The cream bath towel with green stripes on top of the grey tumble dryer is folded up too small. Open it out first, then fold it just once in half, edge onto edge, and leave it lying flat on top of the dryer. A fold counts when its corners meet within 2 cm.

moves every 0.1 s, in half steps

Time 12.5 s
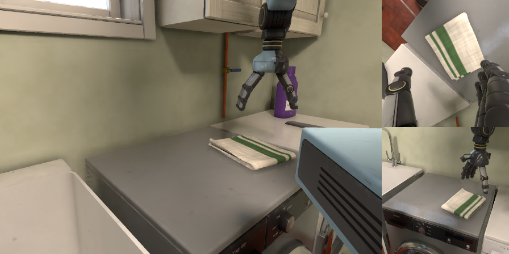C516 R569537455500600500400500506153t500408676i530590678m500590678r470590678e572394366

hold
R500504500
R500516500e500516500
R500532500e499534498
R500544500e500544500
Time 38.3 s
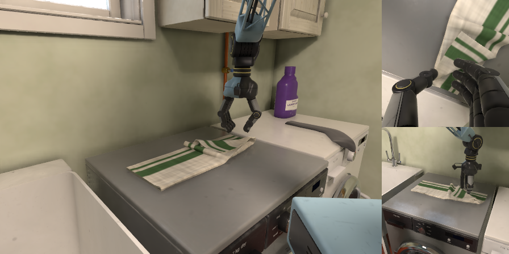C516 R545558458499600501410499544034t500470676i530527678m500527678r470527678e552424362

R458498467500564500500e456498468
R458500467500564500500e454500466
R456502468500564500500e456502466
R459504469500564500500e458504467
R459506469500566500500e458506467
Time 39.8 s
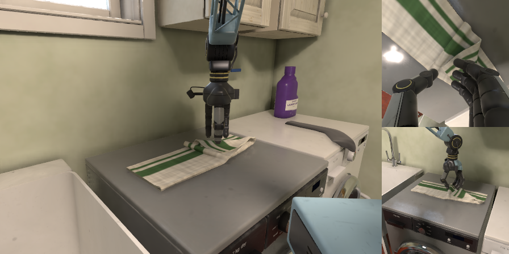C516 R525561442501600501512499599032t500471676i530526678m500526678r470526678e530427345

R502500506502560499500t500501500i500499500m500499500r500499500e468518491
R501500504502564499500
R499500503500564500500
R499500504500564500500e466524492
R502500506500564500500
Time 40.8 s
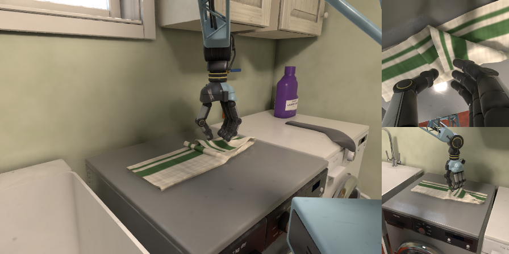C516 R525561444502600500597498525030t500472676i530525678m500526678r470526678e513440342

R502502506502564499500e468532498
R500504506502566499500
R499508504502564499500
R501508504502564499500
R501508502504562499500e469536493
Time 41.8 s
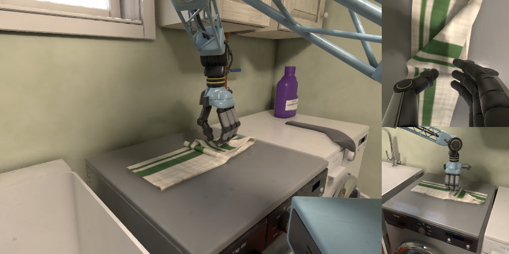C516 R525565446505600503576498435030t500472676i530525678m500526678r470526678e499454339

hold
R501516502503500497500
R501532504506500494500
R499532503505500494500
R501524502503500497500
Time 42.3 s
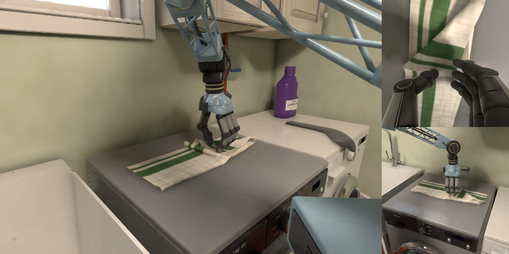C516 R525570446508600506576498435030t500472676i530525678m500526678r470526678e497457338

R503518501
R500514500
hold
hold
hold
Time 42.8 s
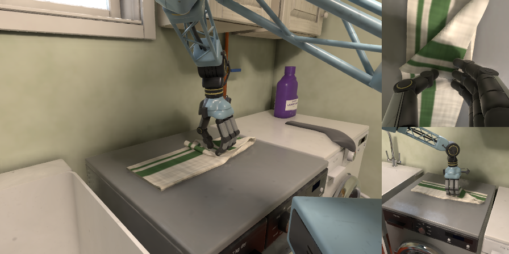C516 R525573447508599507576498435030t500472676i530525678m500526678r470526678e496459339

hold
R500502500
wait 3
Rt500507500m500494498
Rt500508499
Rt500508498m500494498
Rt500509498m500494498
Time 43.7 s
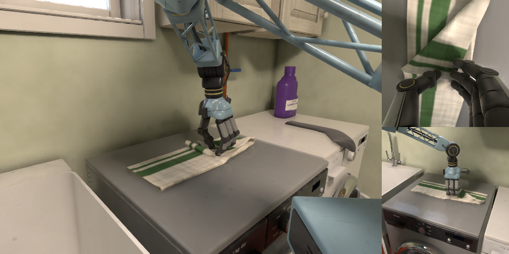C516 R525573447508599507576498435017t500479675i530525678m500520676r470526678e496459339

Rt500508498m500494498
Rt500507498m500494498
Rt500507498m500494498
Rt500507498m500494498
Rt500507498m500495498
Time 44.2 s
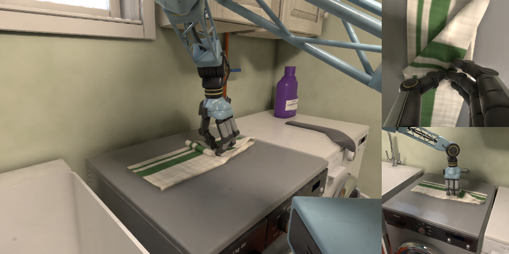C516 R525573447508599507576498435001t500489673i530525678m500513674r470526678e496459339

Rt500507498m500495498
Rt500507498
Rt500507498
R502498499t500508498
R504492501500498500500t500508497
R508484500498494501500t500508497m500494498
R517476501497490503500t500508497m500494498
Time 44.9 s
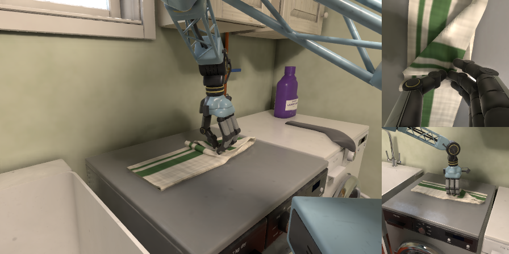C516 R526571447508600506578498438000t500491673i530525678m500515674r470526678e497457339

R523470501495486506500e526472511
R532464501494480506500e534464515
R536458501492478507500m500494498e541458518
R536460501492478507500e541460518
R530468501494482506500e534468515
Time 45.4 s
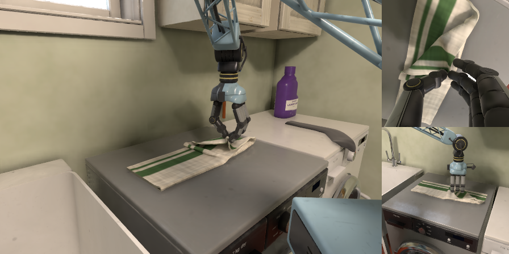C516 R535561447501600501588500453000t500492673i530525678m500516675r470526678e506448343

R516480499497490503500
hold
hold
hold
hold
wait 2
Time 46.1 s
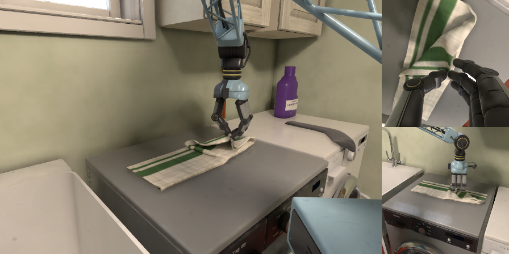C516 R536559447500600500590500455000t500492673i530525678m500516675r470526678e509445344

R525490492499484498500
R553478481499466496500
R576468474498456494500
R583468470498450492500e542452487
R587476471498446492500e542454487
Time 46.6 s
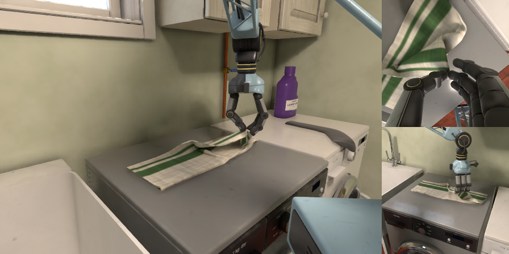C516 R551554442504600500599496485000t500493673i530525678m500516675r470526678e517436342

R587488471500444492500
R586506473501446489500
R583520476501448489500
R576530481501450489500
R572534482501452491500
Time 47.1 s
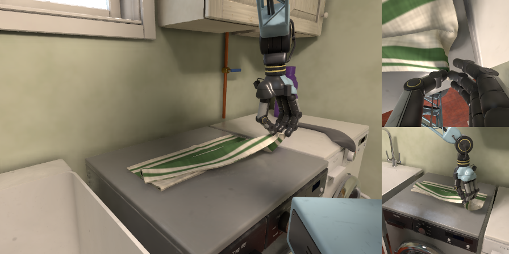C516 R573556436511599505593488534000t500493673i530525678m500516675r470526678e530426342

R564536482503456491500e537482511
R558536484504462492500e533486513
R550532486505468494500t500505497
R546530488503472495500
R540530487503476495500
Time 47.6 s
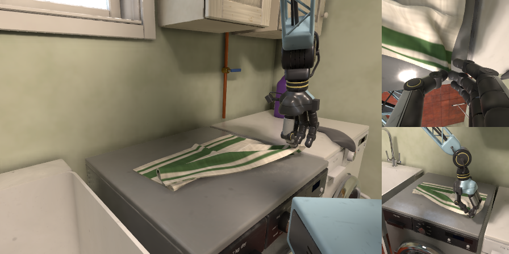C516 R589566432514598512575482563000t500494672i530525678m500516675r470526678e541421346

R533528492503480495500
R522516495501488497500
hold
hold
hold
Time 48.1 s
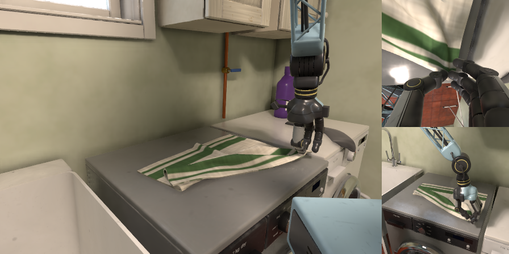C516 R593569431515598515568479570000t500494672i530525678m500516675r470526678e546420349

hold
Rt500496501i500493500m500503503r500493500
Rt500478504i500497500m500507504r500496500
Rt500471504i500501500m500511503r500501500
Rt500480503i500504500m500508501r500504500
Rt500493501m500504500
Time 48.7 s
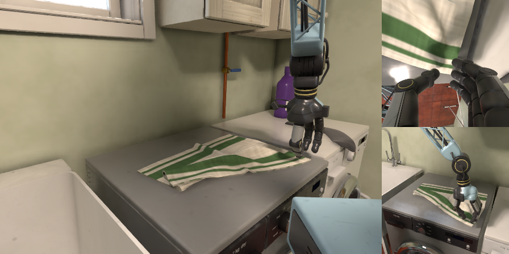C516 R593569431515598515568479570031t500472676i530524678m500525679r470524678e546420349

hold
hold
R500496500
R508486506495500506500
R516474512490500509500
R516464510487500512500
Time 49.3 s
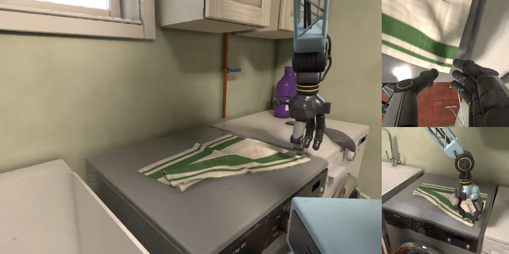C516 R595566432511599511569484571031t500472676i530525678m500526679r470525678e548419350

R506460505488500514500
R502472499492500509500
R502490499497500503500
R498500501498500501500
hold
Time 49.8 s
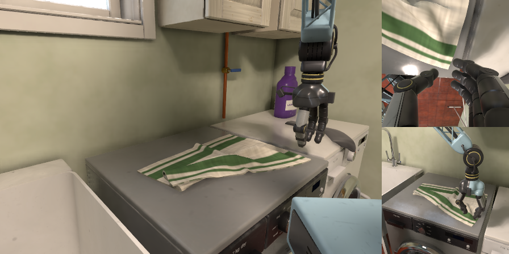C516 R595561433505600505570493571031t500472676i530525678m500526679r470525678e553417350

hold
R481496493498482501500
R462494485497462503500
R447492479495446504500e517480474
R440492475493438504500e514482472
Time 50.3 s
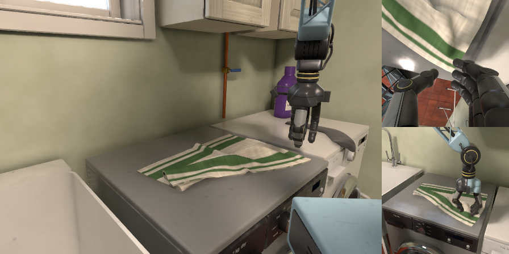C516 R589560430503600504550496587031t500472676i530525678m500526679r470525678e555414347

R433496475494436502500
R433496475496436501500
R435496474496436501500
R435498474497436503500
R435500474499436503500
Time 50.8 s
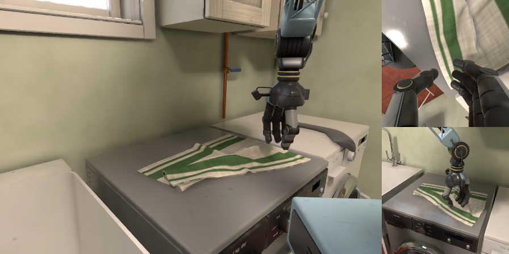C516 R570559423500600501491499600031t500472676i530525678m500526679r470525678e560410339

R438500475500436500500
R438500475500436500500e502492480
R435500474499436503500
R435500474498436501500
R435500474500436500500
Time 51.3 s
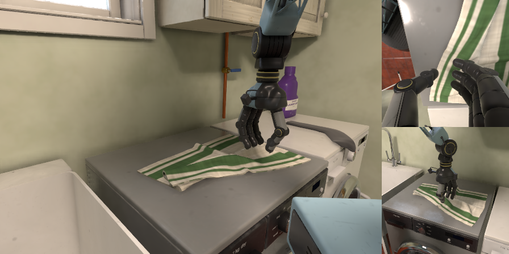C516 R553559416500600500435500576031t500472676i530525678m500526679r470525678e561408334

R433498475501436502500
R433498475499436503500
R435500474498436501500
R433502475500436500500e491500492
R435500474501436502500e491500492
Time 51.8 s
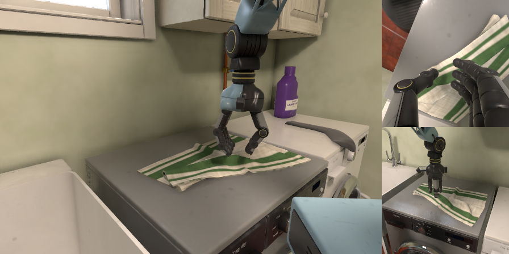C516 R535559408500600500403500525031t500472676i530525678m500526679r470525678e561407332

R437500474499436503500
R438500475499436503500
R436500476500436500500
R435500474500436500500
R435502474499436503500
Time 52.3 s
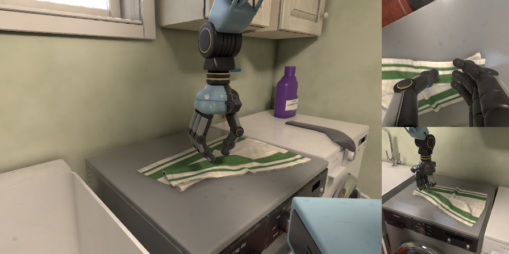C516 R518559401500600500406499465031t500472676i530525678m500526679r470525678e559407331

R435506474499436503500
R433508475498436501500e479510507
R433512475500436500500e473512508
R435518474501438502500e477512513
R445518477499444503500e480512517
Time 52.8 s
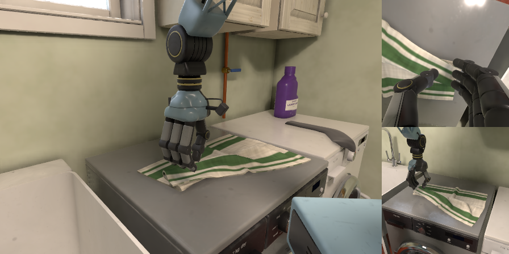C516 R500562394500600499443499418031t500472676i530525678m500526679r470525678e554410334

R455514483498454501500
R474508489500474500500
hold
hold
hold
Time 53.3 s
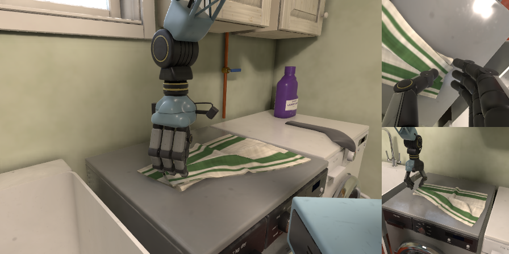C516 R494564391500600499462499407031t500472676i530525678m500526679r470525678e551412336

R504516507503500510500
R507532510505500515500
R508534512505502515500
R504530507505502509500
R503524501504500505500
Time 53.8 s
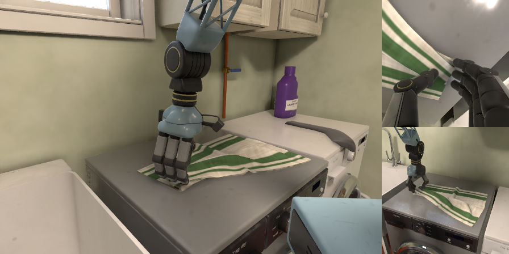C516 R495571393491600502462498408031t500472676i530525678m500526679r470525678e553412340

R500518500
R501508502
hold
Rt500500499
hold
Rt500504501m500497501
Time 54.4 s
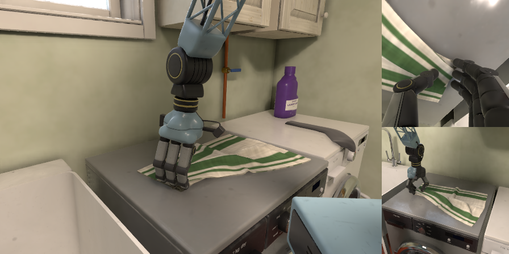C516 R495573394490599503462499407031t500472676i530525678m500526679r470525678e552413341

Rt500508499m500493498
Rt500508498
Rt500509498m500493498
Rt500508498m500494498
Rt500508498m500494498
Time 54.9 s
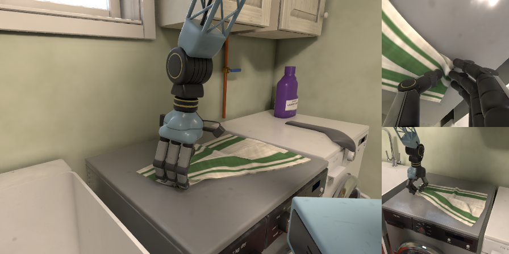C516 R495573394490599503462499407011t500483674i530525678m500517676r470525678e552413341

Rt500508498m500494498
Rt500507498m500494498
Rt500507498m500494498
Rt500507498
Rt500508498
hold
Rt500508497
Rt500509497
R501494497499500498500
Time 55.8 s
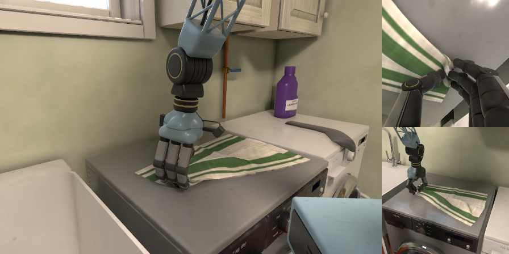C516 R495573394490599503462499407004t500489674i530525678m500516676r470525678e552413341

R503484495499498496500m500494498
R505472490498496494500t500509496
R510464484497494490500
R510460480498492488500m500494498
R509462481498492488500
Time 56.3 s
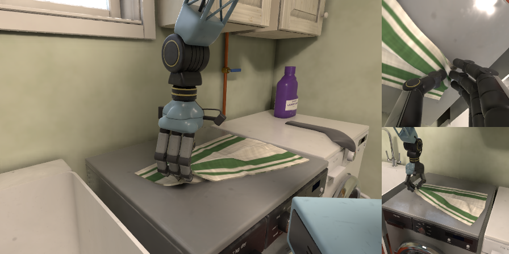C516 R497565391496600501466500406004t500491674i530525678m500518677r470525678e554410336

R507476487497494490500
hold
hold
hold
hold
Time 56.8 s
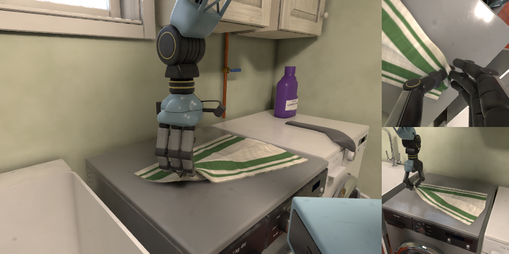C516 R498562389500600500469500405003t500492673i530525678m500518677r470525678e555409334

R509506481494494502500
R520512462490486503500
R524518457489484504500e514496504
R523524459487484504500m500494498e507502510
R518530465487484504500
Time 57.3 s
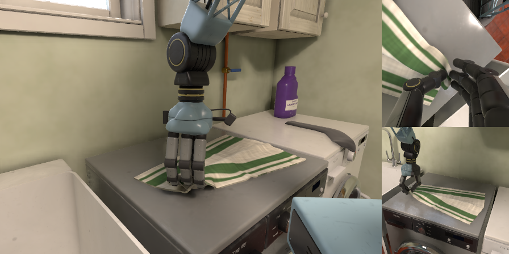C516 R502567379498600490481490402003t500492673i530525678m500519677r470525678e557409335

R517528474489486504500
R510518484
hold
hold
hold
Rt500484503i500494500m500501501r500494500
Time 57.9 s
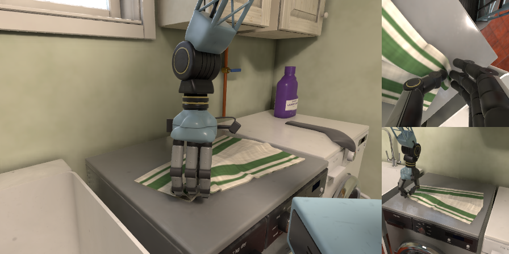C516 R504570377498599487485486402003t500493673i530525678m500519677r470525678e558410338

Rt500479504i500496500m500503502r500496500
Rt500478503m500504502
Rt500491501m500502501
Rt500499500m500501500
Rt500503500m500500499
Rt500503500
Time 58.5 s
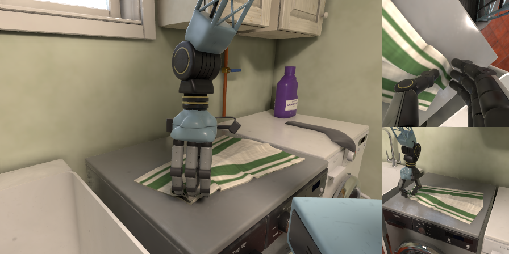C516 R504570377498599487485486402024t500475676i530522678m500522678r470522678e558410338

hold
R502498499500498500500
R501492496504494499500
R502486493508488500500
R503478489512484498500
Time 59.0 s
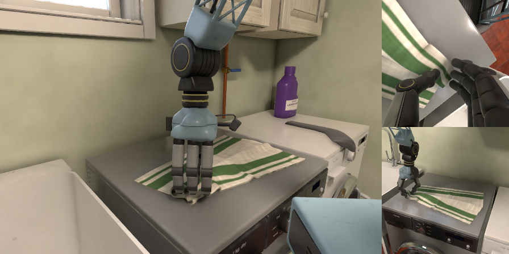C516 R504568376499600491492490401023t500476676i530522678m500522678r470522678e558409336

R503476489514482498500
R501478489515484500500
R501482491510486499500
R503490495506492500500
hold
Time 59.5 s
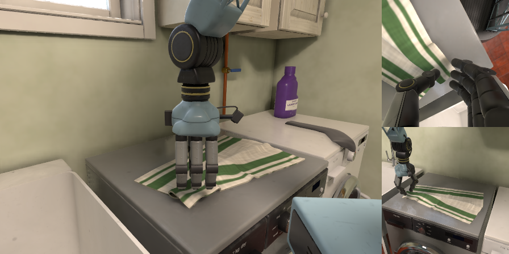C516 R505564374500600500503500400023t500476676i530522678m500522678r470522678e562405328

R500500500
hold
R497500503
R481500525502502499500
R459502550
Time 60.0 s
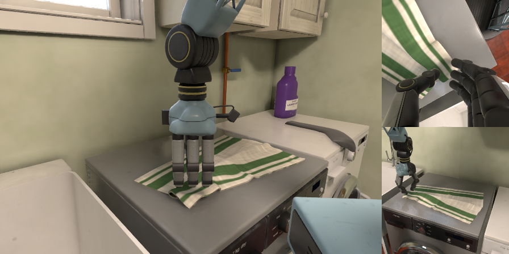C516 R502564377500600501502501400023t500476676i530522678m500522678r470522678e561406329

R442504568504504499500
R436504577
R437506574504504501500e448532535
R442512568504506501500
R451520557506506500500
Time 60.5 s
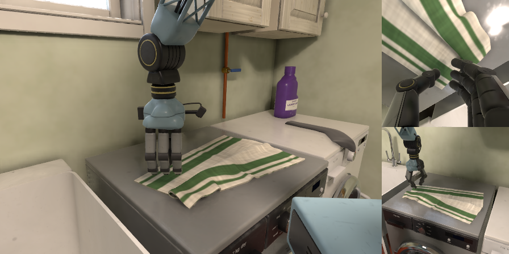C516 R485566396501600503498503400023t500476676i530522678m500522678r470522678e548414339

R462526547504504501500
R479530527503502501500
R493530511503502501500
R500526500
R499518498
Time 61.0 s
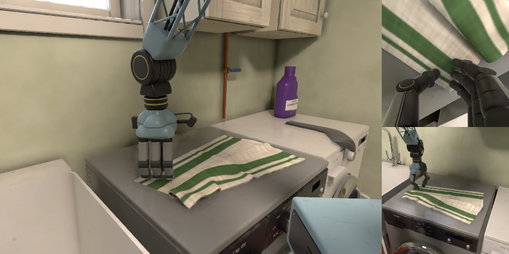C516 R481574401501600505496505400023t500476676i530522678m500522678r470522678e540421345

R500510500
hold
R502500499
hold
hold
hold
R500502500
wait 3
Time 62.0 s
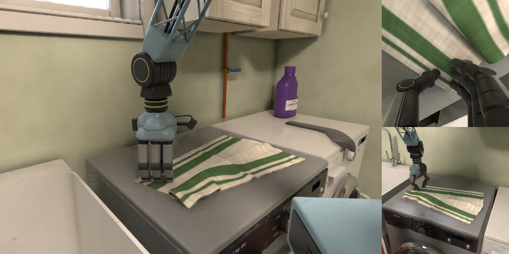C516 R481575401500600505496505400023t500476676i530521678m500522678r470521678e540421345

R485502519500506500500
R468502539500512500500i500500499
R459502549500514500500
R460502546500514500500m500500501
R460502546501514502500i500501500
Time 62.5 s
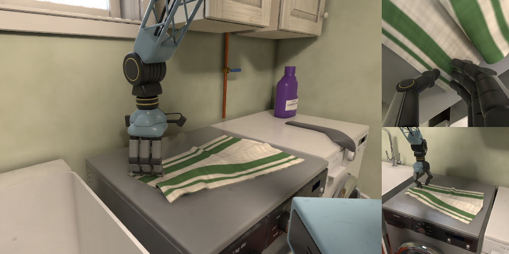C516 R473575410501600505486505401023t500476676i530521677m500522678r470521678e535427350

R459502549503514501500
R461502548502514499500i500500501e467532515
R463502543500512500500e468532512
R477502528e482520508
R493502511503502501500r500501501e494506502
